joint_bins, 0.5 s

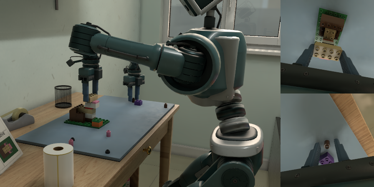R joints 87 69 -100 102 -93 78 -121, 434 -362 32, 0 0 -100, -42 -91 0, 36. L joints 102 16 -102 87 -78 82 -112, 474 26 125, 0 1 -100, -2 -100 -1, 63. Torso joints 298. Base. Camera -134 1160 449, 32 -92 -23, -94 -34 4

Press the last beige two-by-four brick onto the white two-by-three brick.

128 128 128 127 128 128 128 83 125 128 126 128 126 126 128 123 128 128 128 128
